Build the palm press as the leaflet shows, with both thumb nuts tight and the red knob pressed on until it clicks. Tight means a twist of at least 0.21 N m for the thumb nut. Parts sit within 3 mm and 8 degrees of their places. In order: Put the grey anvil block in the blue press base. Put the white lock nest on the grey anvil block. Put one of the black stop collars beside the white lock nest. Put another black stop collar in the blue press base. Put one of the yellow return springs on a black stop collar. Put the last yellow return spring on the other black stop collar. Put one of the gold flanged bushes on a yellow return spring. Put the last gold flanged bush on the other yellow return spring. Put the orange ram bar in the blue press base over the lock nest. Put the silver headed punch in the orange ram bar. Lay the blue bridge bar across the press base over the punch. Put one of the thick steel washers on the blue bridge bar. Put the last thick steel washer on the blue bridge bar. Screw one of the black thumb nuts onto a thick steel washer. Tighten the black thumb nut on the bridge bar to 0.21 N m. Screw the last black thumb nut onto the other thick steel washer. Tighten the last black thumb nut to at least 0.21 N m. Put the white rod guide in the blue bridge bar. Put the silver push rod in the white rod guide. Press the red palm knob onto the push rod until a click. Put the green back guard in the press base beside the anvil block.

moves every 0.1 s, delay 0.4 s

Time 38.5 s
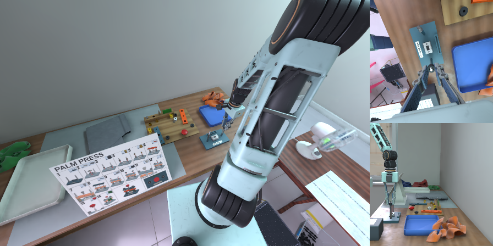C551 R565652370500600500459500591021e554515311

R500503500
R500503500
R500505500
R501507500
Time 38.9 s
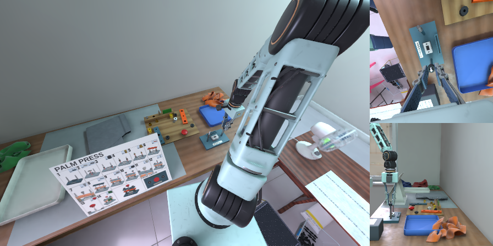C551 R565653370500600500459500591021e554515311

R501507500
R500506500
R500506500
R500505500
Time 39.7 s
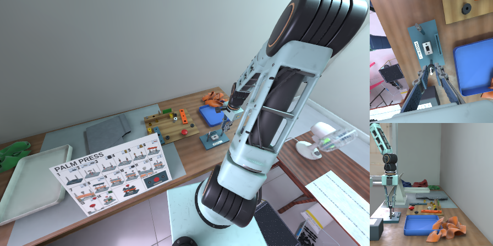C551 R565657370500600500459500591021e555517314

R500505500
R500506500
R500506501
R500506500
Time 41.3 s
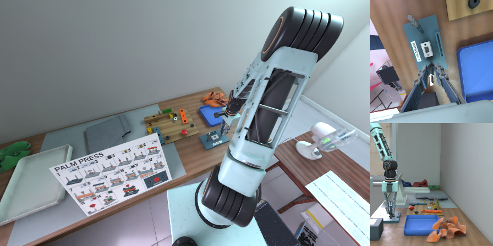C551 R565667370500600500459500591021e557523320

R501506500
R501506500
R501506501
R501506501
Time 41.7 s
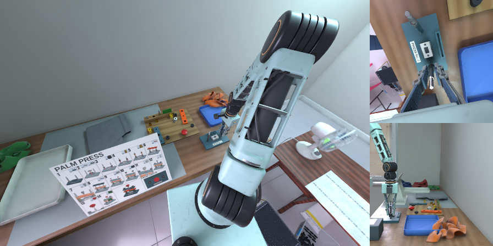C551 R565670370500600500459500591021e558524321

R501504500
R501502500
R501502500
R501503501
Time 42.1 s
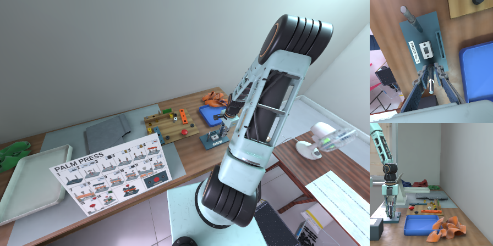C551 R565672370500600500459500591021e558526323

hold
R501502500
R501503500
hold
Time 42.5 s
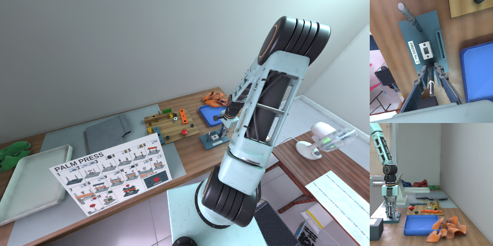C551 R565673370500600500459500591021e558526324

R501502500
hold
hold
R500500500
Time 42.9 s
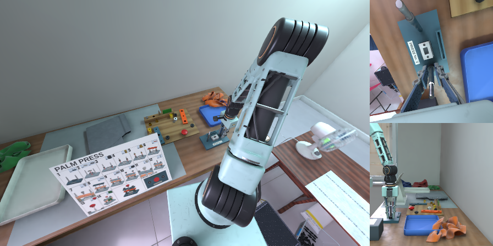C551 R565674370500600500459500591021e558527324

hold
hold
hold
R500500500500500500515
R500500500500500500510
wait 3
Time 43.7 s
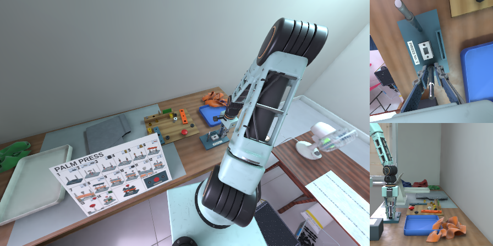C551 R565674370500600500459500591021e558527324

hold
R501493500
R502485500
R501479500
R500477500
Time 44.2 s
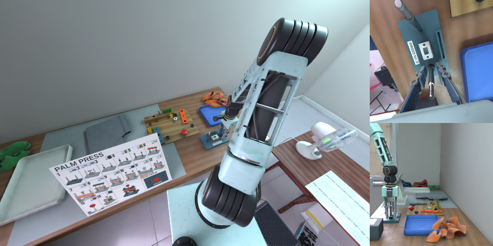C551 R565674370500600500459500591031e558527324

R499474500
R499471500
R499468500
R499466500499501500500
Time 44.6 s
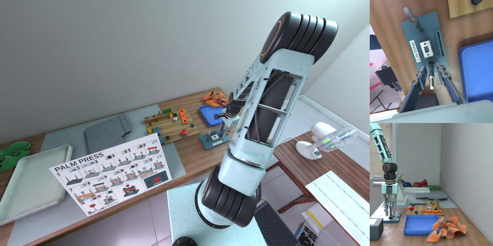C551 R565669370500600500459500591031e558524321

R500464500499503500500
R500462500500504500500
R497461501500505500500
R492463504500506501500
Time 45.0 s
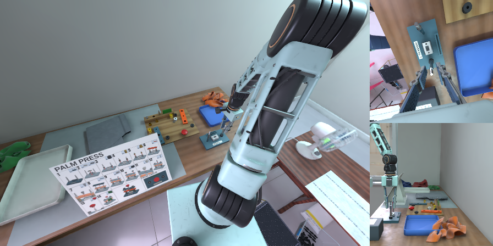C551 R565656370500600501459500591031e555517313

R481469512499506501500
R471480519499506500500
R463493524499507500500
R459503525500508500500
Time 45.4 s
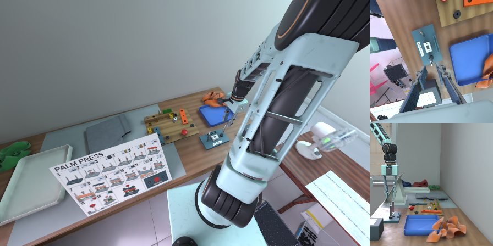C551 R565642370501600501464500593031e551510303

R457507526500508500500
R457508525500507500503
R458507525501507500503
R459507525501508501503
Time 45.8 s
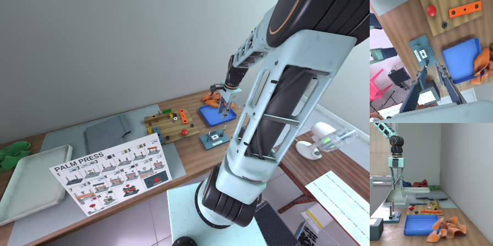C551 R553630377500600500474500597031e545509303

R459507526501508501503
R460508526500508500503
R460508525500508500503
R459507525501508501496
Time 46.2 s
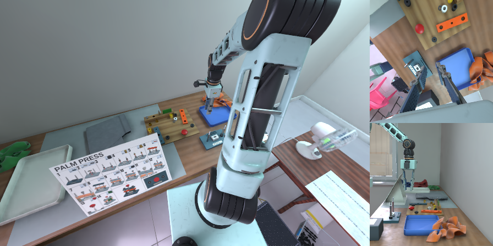C551 R537633386501600499484501599031e540513313

R459507524501507501500
R461508524501507500500
R463510524501507500500
R465513523501507500500
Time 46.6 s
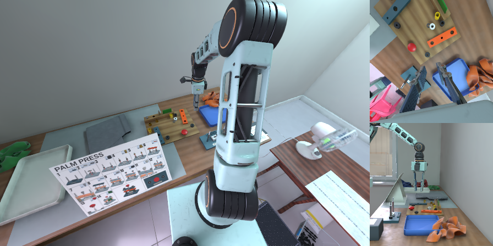C551 R519636397501600499496501600034e532521323

R469517519501506500500
R473521516501506501500
R480526513501505501500
R485530510501504500500
